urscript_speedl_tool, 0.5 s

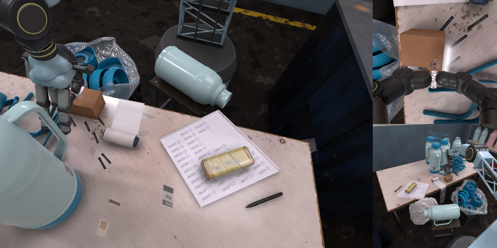R -281 526 393, 2 100 7, -17 8 -98, 4, tips 0 -17 157, 30 116 163, 0 11 160, -30 115 165. Camera 1237, 10 85 51, 99 -12 0

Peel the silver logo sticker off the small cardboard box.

speedl(in_tool([0.070, -0.100, -0.042, 0.10, 0.18, -0.42]), a=5)
rq_move(251)
set_thumb([0.000, 0.000, 0.000])
set_index([0.000, 0.000, 0.000])
set_middle([0.000, 0.000, 0.000])
set_ring([0.000, 0.000, 0.000])
